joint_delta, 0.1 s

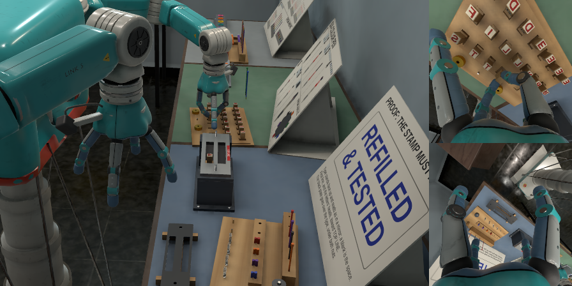R joints 78 87 -52 126 111 -99 -29, 340 -319 251, 0 0 -100, 0 100 0, 126, tips 0 -73 123, 72 0 123, 0 72 123, -72 0 123. L joints 54 68 -58 110 -101 87 61, 423 331 46, -1 3 -100, 99 17 0, 8, tips 0 11 123, 95 0 110, 0 -11 123, -93 0 112. Torso joints 457. Base. Camera 516 -965 678, -5 87 -49, 100 9 5

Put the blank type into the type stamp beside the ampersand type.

L532519524518539533502492t500491495i495500504m500513492r505500504 B500500500
